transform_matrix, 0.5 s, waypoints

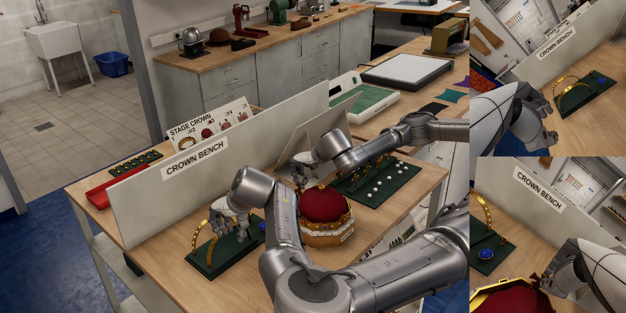R 681 33 996, 9 0 -100, 100 -1 9, 0, tips 17 42 134, 18 59 136, 7 49 68, -11 47 60. L 568 425 1101, 0 0 -100, -100 0 0, 34, tips 14 -26 134, 25 -75 135, 7 -75 135, -11 -76 131. Base. Camera -81 898 1797, 68 -53 -50, -66 -74 -11
right matrix: 0.013 0.996 0.088 0.681 1.000 -0.013 0.003 0.033 0.004 0.088 -0.996 0.996; gripper: 0.000; thumb: 0.017 0.042 0.134; index: 0.018 0.059 0.136; middle: 0.007 0.049 0.068; ring: -0.011 0.047 0.060
left matrix: 0.004 -1.000 -0.002 0.568 -1.000 -0.004 0.005 0.425 -0.005 0.002 -1.000 1.101; gripper: 0.034; thumb: 0.014 -0.026 0.134; index: 0.025 -0.075 0.135; middle: 0.007 -0.075 0.135; ring: -0.011 -0.076 0.131
base: 0.000 0.000 0.000

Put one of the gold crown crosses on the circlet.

right gripper: 0.006; thumb: 0.016 0.035 0.134; index: 0.017 0.067 0.135; middle: 0.007 0.049 0.074; ring: -0.011 0.045 0.065
left matrix: 0.004 -1.000 -0.001 0.568 -1.000 -0.004 0.006 0.425 -0.006 0.001 -1.000 1.101; thumb: 0.015 -0.025 0.134; index: 0.025 -0.076 0.135; ring: -0.011 -0.075 0.131
